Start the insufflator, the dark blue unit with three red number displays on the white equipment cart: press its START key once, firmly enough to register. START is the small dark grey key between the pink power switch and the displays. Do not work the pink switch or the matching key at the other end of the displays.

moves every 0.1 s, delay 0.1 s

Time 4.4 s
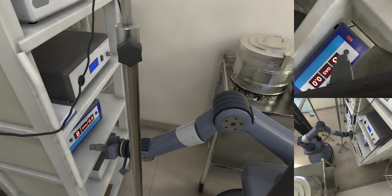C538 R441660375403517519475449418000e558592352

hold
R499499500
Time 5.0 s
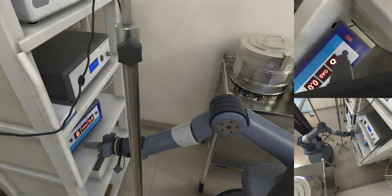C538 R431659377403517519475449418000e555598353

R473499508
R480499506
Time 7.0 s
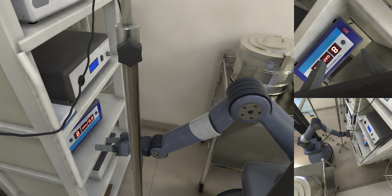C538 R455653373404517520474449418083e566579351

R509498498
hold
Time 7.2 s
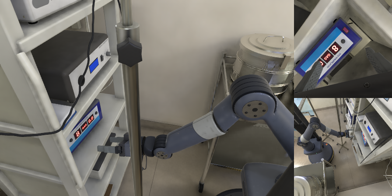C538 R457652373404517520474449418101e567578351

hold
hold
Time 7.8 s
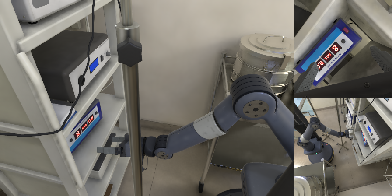C538 R457652373404517520474449418110e567578351

hold
hold
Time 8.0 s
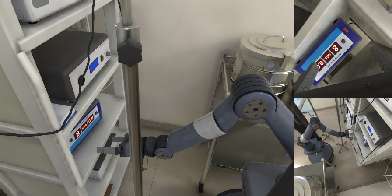C538 R457652373404517520474449418110e567578351

hold
hold
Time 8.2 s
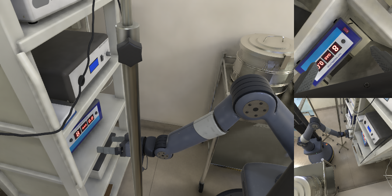C538 R457652373404517520474449418110e567578351

done
